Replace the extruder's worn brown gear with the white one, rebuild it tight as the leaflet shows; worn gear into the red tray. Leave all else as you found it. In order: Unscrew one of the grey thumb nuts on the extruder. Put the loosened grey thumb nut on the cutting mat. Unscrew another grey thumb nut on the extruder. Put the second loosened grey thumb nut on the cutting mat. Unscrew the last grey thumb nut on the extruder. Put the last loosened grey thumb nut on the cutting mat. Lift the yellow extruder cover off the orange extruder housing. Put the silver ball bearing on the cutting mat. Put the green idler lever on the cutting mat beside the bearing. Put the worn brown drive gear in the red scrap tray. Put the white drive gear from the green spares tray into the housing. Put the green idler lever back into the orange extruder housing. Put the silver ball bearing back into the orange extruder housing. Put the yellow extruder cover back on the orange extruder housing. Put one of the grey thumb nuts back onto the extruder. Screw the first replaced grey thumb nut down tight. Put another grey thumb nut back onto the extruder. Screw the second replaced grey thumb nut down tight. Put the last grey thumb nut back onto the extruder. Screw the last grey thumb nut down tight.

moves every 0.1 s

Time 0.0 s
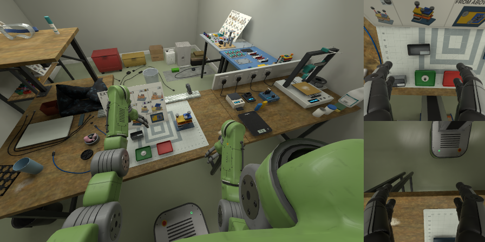C551 R552673324500600500404500471126t518426647i518574647m482574647r482426647e540631250 L426656363500600500596500529126t518574647i518426647m482426647r482574647e437609288

R500499499 L500499499
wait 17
Lt500499500i500501500m500501500r500499500
R498499500500501500500t500506500i500494500m500494500r500506500 L500500497500497500500t500494500i500506500m500506500r500494500
R494498502501502500500t500512500i500489500m500489500r500511500 L499500495500492500500t500488500i500512500m500512500r500488500
R485497506501505500500t500511500i500489500m500489500r500511500 L498500492500481500500t500489500i500512500m500512500r500488500
R475495511501509500500t500509499i500490499m500490499r500510499 L496500488500469500500t500491500i500511500m500511500r500489500
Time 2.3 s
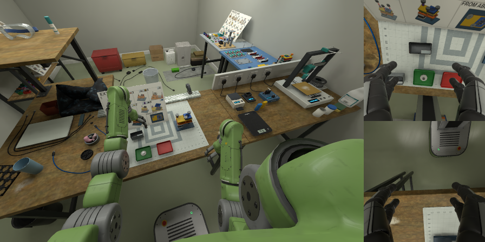C551 R549673326500600500403500475111t518437647i518563647m482563647r482437647e541632251 L426656361500600500591500541110t518563647i518437647m482437647r482563647e437610287

R464492517502513501500t500506500i500489500m500489500r500511500 L494502484500457500500t500494500i500511500m500511500r500489500
R456490521502515501500t500505500i500489500m500489500r500511500e500499522 L492503482500448500500t500495500i500511500m500511500r500489500
R452490523502517501500t500506500i500488500m500488500r500512500e497494525 L491503482500444500500t500495500i500511500m500511500r500489500
R451489523503518501500t500507500i500489498m500489498r500511498e493493526 L489503483500443500500t500493500i500511497m500511497r500489497
R451489523503517501500t500508500i500489493m500489493r500511493e490494528 L487503483500443500500t500492500i500511493m500511493r500489493
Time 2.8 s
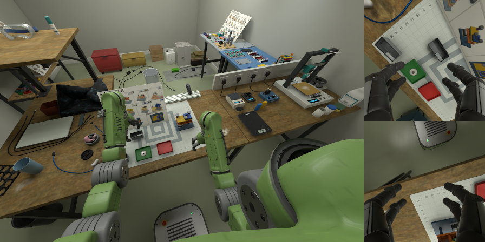C551 R527668337501600504400501503084t518447647i518547646m482547646r482453646e540631263 L422658353500600501522499597084t518554647i518453646m482453646r482547646e436618280

R451489523503517501500t500508500i500488487m500488487r500512487e486495531 L486503483499443500500t500491499i500512487m500512487r500488487e495505491
R451488523503518500500t500508498i500488486m500488486r500512486 L485503483499444500500t500491497i500512487m500512487r500488487e495499490
R451488523503518500500t500509494i500489490m500489490r500511490 L482503483500443500500t500491494i500511491m500511491r500489491e494498489
R451489522503517501500t500509491i500489496m500489496r500511496 L481504482500443500500t500491491i500511496m500511496r500489496e494502488
R451489522503517501500t500510487i500491499m500491499r500509499e473490532 L479503480500443500500t500489487i500509499m500509499r500491499e493500488
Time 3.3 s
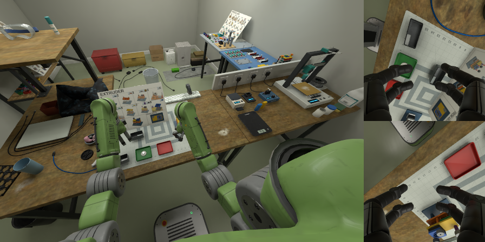C551 R501663349504600507406501534051t518461641i518528631m482528631r482472631e530628279 L413660345500600501427499569050t518539641i518472631m482472631r482528631e433621273

R451489523503518500500t500511490i500495500m500495500r500505500 L479503479499443500500t500489489i500506499m500506499r500494499e493502488
R451488523503518500500t500509494i500497500m500497500r500503500 L479502478500445500500t500492494i500506500m500506500r500494500e494502488
R451489522503517500500t500508497 L482503479500452500500t500494498e495501488
R454488521503516500500t500504500e480491518 L485501483500461500500t500495500i500503500m500503500r500497500e496499491
R461490517502514500500t500503497i500491496m500491496r500509496 L491501488499475500500t500495500
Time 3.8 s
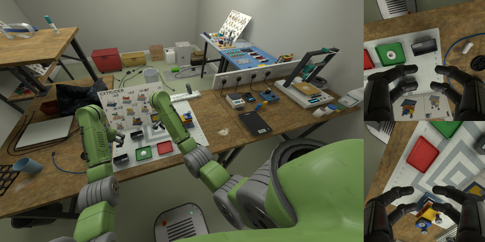C551 R476657361508599509421500561032t518475631i518522631m482522631r482478631e513620295 L403661335500600501401500485029t518525631i518481631m482481631r482519631e431621266

R469492514501511499500t500502500i500499500m500499500r500501500 L496500493499487500500t500497500i500501499m500501499r500499499
R481494509501507500500t500503499i500496499m500496499r500504499 L500499497500495500500t500495498i500507497m500507497r500493497
R492498504502504501500t500502501i500504502m500504502r500496502 Lt500498500i500500499m500500499r500500499e499496501
R499499501 Lt500497499i500503499m500503499r500497499
L502498499500500500500t500499501i500497501m500497501r500503501
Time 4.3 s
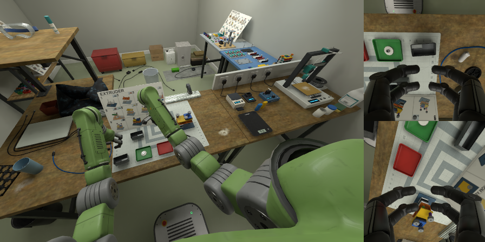C551 R466656366510599510429500570027t518478630i518520630m482520630r482480630e506615301 L402662333500600500404500473021t518520630i518483629m482483629r482517629e431621264

hold
Li500497501m500497501
R501499500
hold
hold
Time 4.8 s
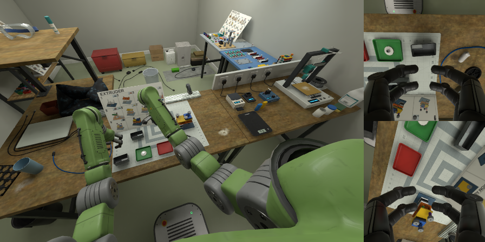C551 R466656366510599510429500570028t518478631i518522631m482522631r482478631e506615301 L402662333500600500404500473022t518519631i518481630m482481630r482518630e431621265

hold
R502499498 L502498498
R503498497 L502498498
L502498498
hold
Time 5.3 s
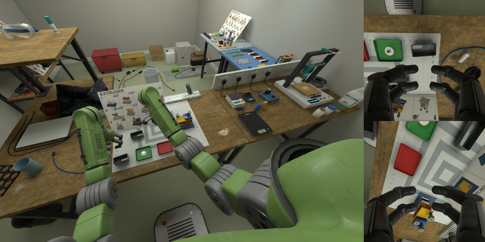C551 R467656366510599510429500570028t518478631i518522631m482522631r482478631e506616301 L402661333500600500404500473022t518519631i518481630m482481630r482518630e431621264

hold
hold
B501498500
B505490502
B511478505
B517466508
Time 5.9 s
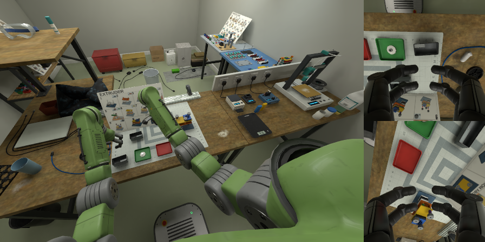C551 R468655367510599511429500570028t518478631i518522631m482522631r482478631e508616302 L403661334501600501404501473022t518519631i518481630m482481630r482518630e432621266

B522456510
B527448511
B529444512
B529444512
B527448512
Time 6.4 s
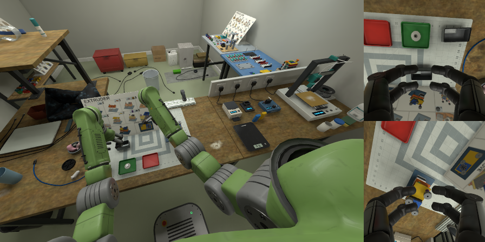C551 R466656365509599510429500570028t518478631i518522631m482522631r482478631e503616297 L401661332500600500404500473022t518519631i518481630m482481630r482518630e427621262

B524454510
B518463508
B513473506
B506487503
hold
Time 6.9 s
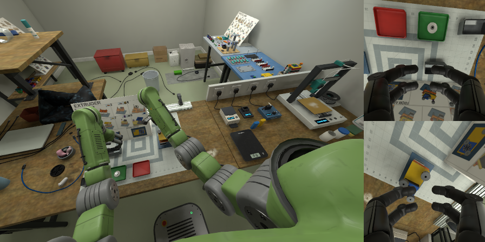C551 R466656365509599510429500570028t518478631i518522631m482522631r482478631e504616299 L401661332499600500404499473022t518519631i518481630m482481630r482518630e429621262

hold
hold
hold
hold
hold
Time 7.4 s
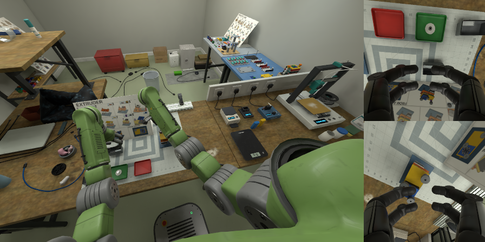C551 R467656366510599510429500570028t518478631i518522631m482522631r482478631e507616301 L402661333500600500404500473022t518519631i518481630m482481630r482518630e431621265

R503500501
hold
hold
R500499497500504500500
R501501498500511500500
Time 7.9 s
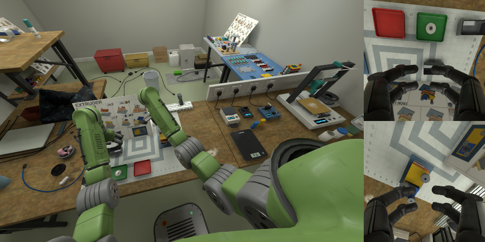C551 R467656366510599510432500573028t518478631i518522631m482522631r482478631e506616301 L402661333500600500404500473022t518519631i518481630m482481630r482518630e431621265

R503504498500524500500
R504507497500535500500
R503508496500539500500
R502509495500536500500
R501515496500524500500
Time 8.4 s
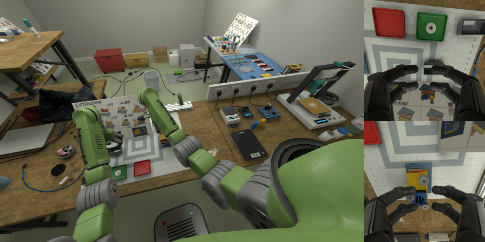C551 R467660364514599502485500599028t518478631i518522631m482522631r482478631e505617303 L402661333500600500404500473022t518519631i518481630m482481630r482518630e431621264

R501521497501511500500
R501521498
R501514499500501501500
R501507499
hold
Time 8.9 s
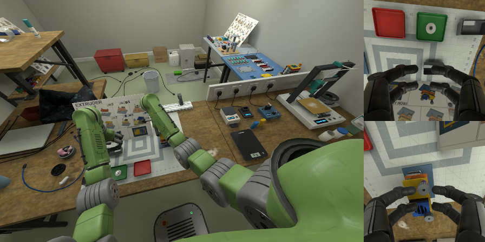C551 R467668364514599501491500600028t518478631i518522631m482522631r482478631e505621303 L402661333500600500404500473022t518519631i518481630m482481630r482518630e431621264

hold
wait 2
R502499499t500506500i500495500m500495500r500505500
R502499499500499500500
Rt500506500i500495500m500495500r500505500
Rt500499499i500499499m500499499r500501499
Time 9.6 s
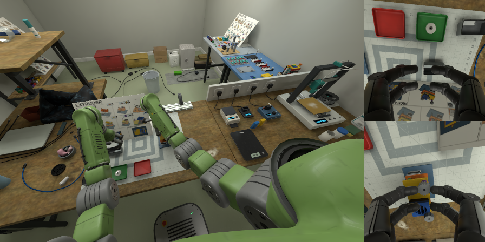C551 R467668364514599501490500599021t518482631i518519631m482517631r482483631e505621302 L402661333500600500404500473022t518519631i518481630m482481630r482518630e431621264

R502499499500499500500t500501498i500495497m500496498r500503498
R502500499500498500500t500502497i500493496m500496497r500504497
R501499500500494500500t500502498i500495497m500497498r500503498
R501499501500486500500t500503499i500494498m500497499r500503499
R500499503501467500500
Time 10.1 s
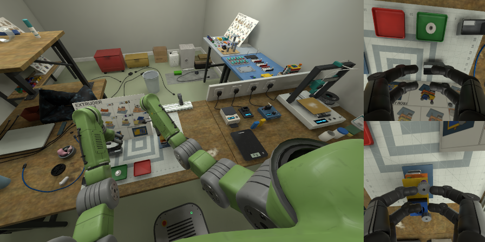C551 R467668364514599503479500598020t518482630i518517630m482513628r482487628e505621302 L402661333500600500404500473022t518519631i518481630m482481630r482518630e431621264

R498499505501449500500i500495499
R497500505500440500500t500504499
R495500504500439500500
R494500503500438500500
R494500501501438500500
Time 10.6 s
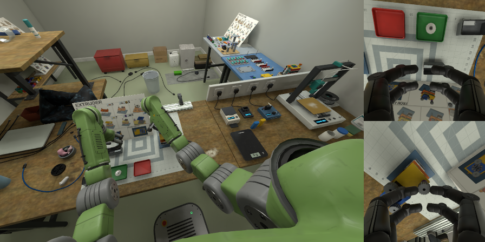C551 R464668367504599513406500533020t518482630i518518630m482512628r482488628e508623299 L402661333500600500404500473022t518519631i518481630m482481630r482518630e431621264

R493501499501438500500
R493501498501439500500
R494501496500439500500
R495501494500439500500
R496501493500438500500
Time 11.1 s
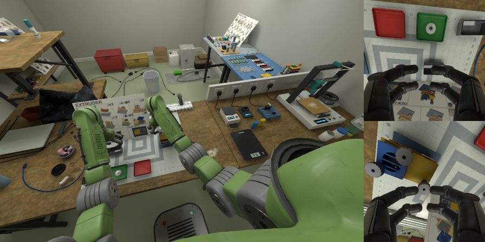C551 R460668367489599510429500430020t518482630i518518630m482512628r482488628e511623299 L402661333500600500404500473022t518519631i518481630m482481630r482518630e431621265

R497501492500438500500e502489505 Le499501501
R499501491500438501500
R501501491500438501500
R503501491500438501500
R505501492500439500500
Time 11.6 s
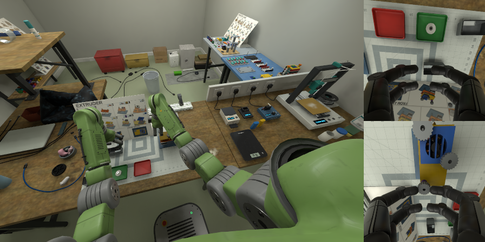C551 R459669362485599495533500406020t518482630i518518630m482512628r482488628e511618302 L402662333500600500404500473022t518519631i518481630m482481630r482518630e431622265

R506501493500439500500
R508501494500438500500
R509501495499438500500
R509501497499438500500
R510501499499438500500
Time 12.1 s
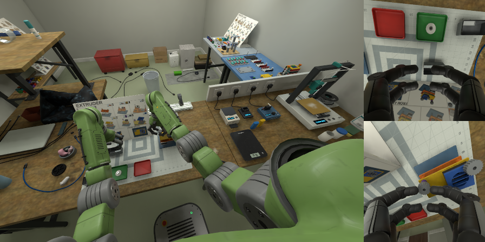C551 R462669359498599484599500488020t518483630i518518630m482512628r482488628e507609305 L402662333500600500404500473022t518519631i518481630m482481630r482518630e431622265

R510501500500438500500
R509500502500438499500i500493498m500499500r500501500e493490501
R508500503499443499500t500504498i500492497m500498499r500502499e494495500 Le499501501
R506500502499463499500
Rt500507498i500489496m500496499r500504499
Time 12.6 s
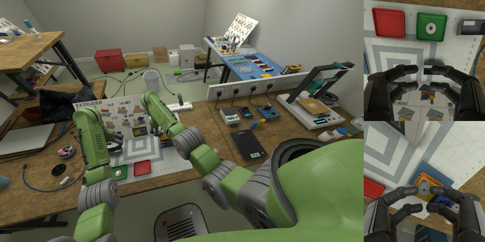C551 R466669360513599489565500576019t518482630i518517630m482510627r482489627e505604305 L402662333500600500404500473022t518519631i518481630m482481630r482518630e431622265

Rt500508497i500488495m500496499r500505499
hold
Rt500506497i500490496r500502499
R502501498500507500500t500502499i500497499m500501500r500499500
R500501497500516500500t500499500i500501500m500502500r500497500
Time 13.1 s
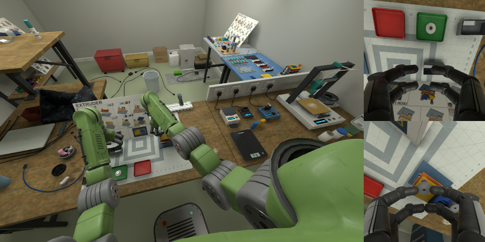C551 R466669360512599489566500575019t519482630i518517631m482507627r482493627e505604305 L402662333500600500404500473022t518519631i518481630m482481630r482518630e431622265

R498501496500535500500t500498500m500503500r500497500
R496501495500552500500t500497500i500502500m500503500r500496500
R494500496500561500500t500497500i500503500m500504500r500496500
R493498497500562500500t500495500i500506500m500508501r500492501
R493498499500562500500t500498500i500504500m500509502r500491502
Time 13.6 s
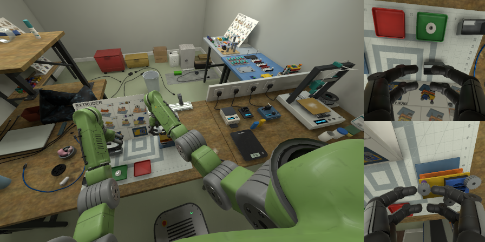C551 R463669359500599484600500497027t518479630i518521631m482513627r482487627e507610305 L402662333500600500404500473022t518519631i518481630m482481630r482518630e431622264

R494499501500562500500i500501500m500508503r500492503
R494499503500562501500m500505503
R495499504500561501500m500503502r500497502
R497499506500562500500m500502501
R498499507500562500500
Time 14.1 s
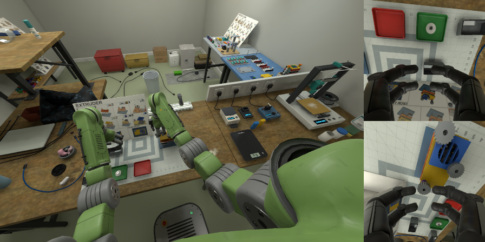C551 R459669361485599493541500409029t519478630i518522631m482521630r482479630e511620302 L402662333500600500404500473022t518519631i518481630m482481630r482518630e431622264

R499499507500562500500
R501499507500561501500
R503500507500561501500
R505500506500562500500
R507499505500562500500
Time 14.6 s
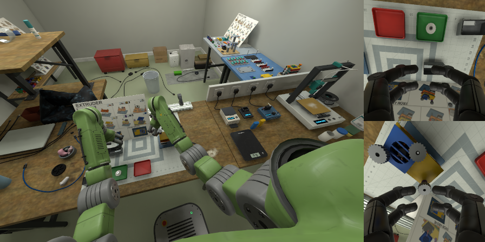C551 R459669366487599510436500423029t519478630i518522631m482522631r482478630e511626298 L402662333500600500404500473022t518519631i518481630m482481630r482518630e431622265

R508499504500562500500
R509499502500562500500
R509499501500562500500
R509499498500561500500
R509500496500561500500
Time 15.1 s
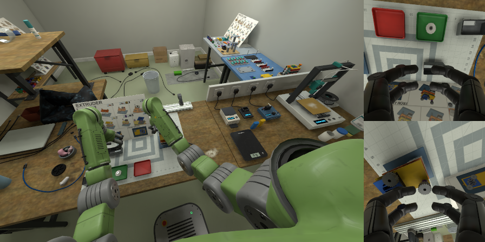C551 R464669368504599516403500524029t519478630i518522631m482522631r482478630e508626298 L402662333500600500404500473022t518519631i518481630m482481630r482518630e431622265

R508500495500562500500
R507500494500562500500
R506500492500562500500
R504499492500557500500
R503499494500536500500
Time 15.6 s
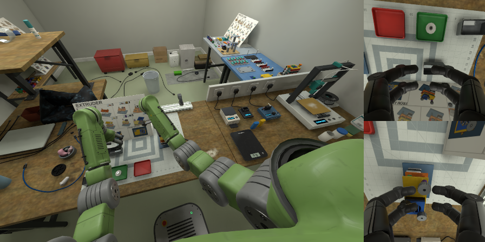C551 R467669364516599504478500598029t519478630i518522631m482522631r482478630e505623302 L402662333500600500404500473022t518519631i518481630m482481630r482518630e431622265

R502499497500514500500
hold
hold
Rt500503500i500497500m500497500r500503500
R501499499500499500500t500506500i500495500m500495500r500505500
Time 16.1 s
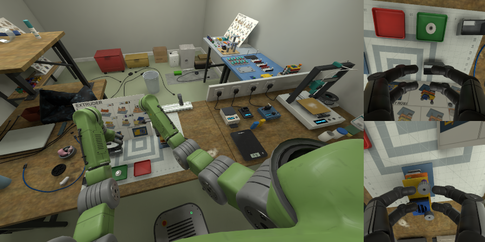C551 R468669364517599502490500600026t519479630i518521631m482520631r482480630e504622303 L402662333500600500404500473022t518519631i518481630m482481630r482518630e431622265

Ri500495500
R501499499500499500500i500495500m500495500r500505500
R501499499500499500500t500499499i500498499m500499499r500501499
R501500499500498500500t500502498i500495497m500496498r500504498
R501500500500493500500t500505497i500491495m500493496r500507496
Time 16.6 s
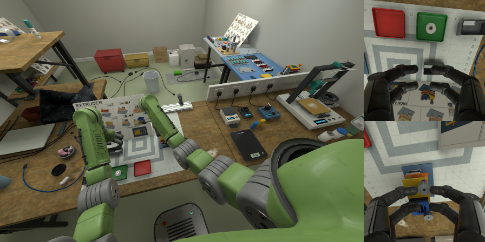C551 R467669364517599502487500599020t519482630i518517630m482515629r482485629e504622303 L402662333500600500404500473022t518519631i518481630m482481630r482518630e431622264

R501499501500486500500t500503499i500494497m500496498r500504498
R500499503500468500500t500504499i500494498m500497499
R498499505500449501500i500493498r500501501
R496499505500440501500t500505498m500498500r500502500
R495500504500439500500i500492497
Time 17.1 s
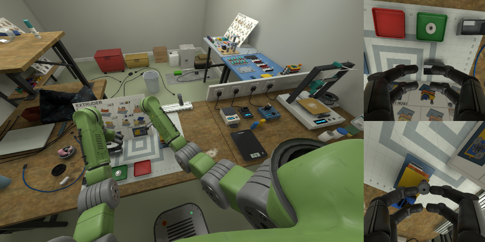C551 R466669367510599513422500562018t519483630i518517631m482510628r482490628e506625300 L402662333500600500404500473022t518519631i518481630m482481630r482518630e431622265

R494500503500438500500t500503499i500494498m500500501r500500501
R494500501500438500500
R494500499500439500500
R493500497500439500500i500493497
R494500496500438500500
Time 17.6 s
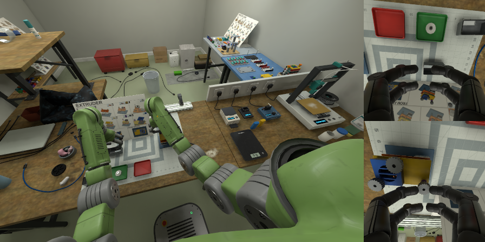C551 R461669367493599514410500457018t519483630i518516631m482510628r482490629e510627298 L402662333500600500404500473022t518519631i518481630m482481630r482518630e431622265

R495501494500438500500
R497501493500438500500
R498501492500438500500
R500501492500438500500
R501501491500439500500
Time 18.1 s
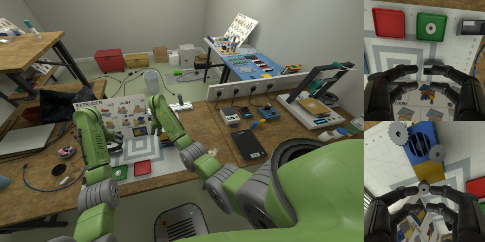C551 R458669363485599500500500400018t519483630i518516630m482510628r482490629e511624300 L402662333500600500404500473022t518519631i518481630m482481630r482518630e431622265

R503501492500439500500
R505501492500438500500
R506501493500438500500
R507501494500438499500
R509501496500438499500
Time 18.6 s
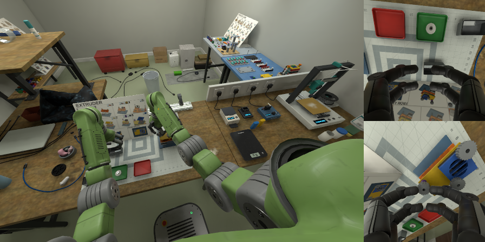C551 R461669360494599487590500456018t519483630i518517630m482510628r482490629e509616304 L402662333500600500404500473022t518519631i518481630m482481630r482518630e431622265

R509500497500438500500
R510500499500438500500
R510501501500438499500
R509501502500439499500
R508501503500442499500
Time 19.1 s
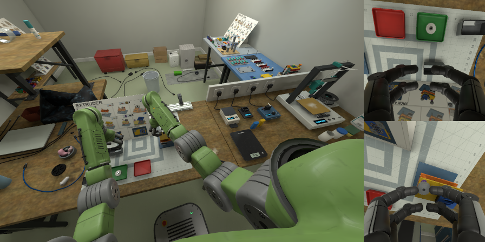C551 R466669360509599489579500561018t519483630i518516630m482510628r482490629e506608304 L402662333500600500404500473022t518519631i518481630m482481630r482518630e431622265

R505501502499463500500
R503501500499486500500
hold
R501501498500500499500
hold
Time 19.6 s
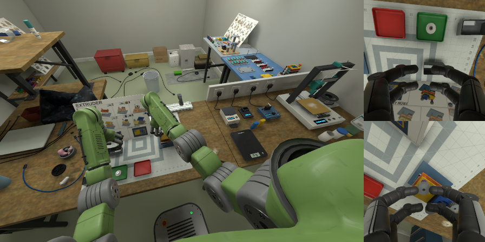C551 R466669361511599491563500578018t519483630i518516630m482510628r482490629e506606304 L402662333500600500404500473022t518519631i518481630m482481630r482518630e431622265

R501501498500502499500i500496499
R501501498500507500500t500501500i500498500
R500501497500516500500t500499500i500501500e500498503 Le499501502
R497501496500535500500t500498500m500502500r500498500
R495500495500553499500t500497500i500502500m500503500r500497500
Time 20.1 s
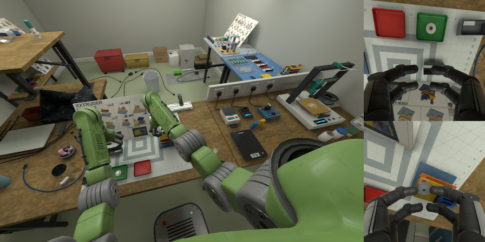C551 R465669360507599488586500551021t519481630i518518630m482511628r482489629e506606304 L402662333500600500404500473022t518519631i518481630m482481630r482518630e431622265

R494499496499561500500t500497500i500503500m500504500r500496500
R493499497499562500500t500495500i500506500m500508501r500492501
R493499499500562500500t500498500m500508501r500492501
R494499501500562500500i500502500m500507501r500493501
R494499503500561500500m500504501
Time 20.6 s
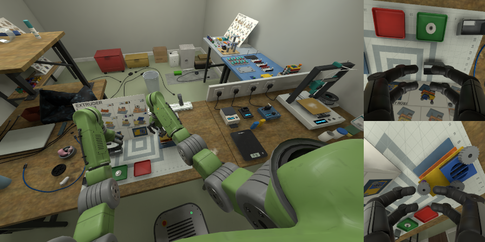C551 R461669359492599487583499444030t519477630i518523630m482520630r482479630e509615304 L402662333500600500404500473022t518519631i518481630m482481630r482518630e431622265

R495499505500561500500
R496499506501562500500m500501501
R498499507500562500500
R500499507500562501500
R502499507500562501500
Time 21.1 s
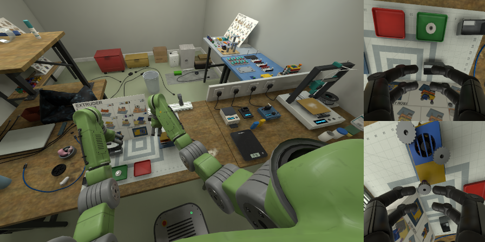C551 R459669364485599502486500401029t519478630i518522630m482522631r482478630e511623301 L402662333500600500404500473022t518519631i518481630m482481630r482518630e431622265

R504500506500562500500
R504499507500562500500
R506499506500562500500
R508499504500561500500
R509500502500561500500
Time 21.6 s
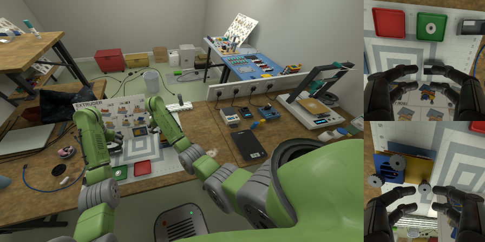C551 R462669367495599514405500469029t519478630i518522630m482522631r482478630e510626299 L402662333500600500404500473022t518519631i518481630m482481630r482518630e431622265

R509500500500562500500
R509499498500562500500
R509499497500561500500
R508499495500561500500
R508500493500562500500
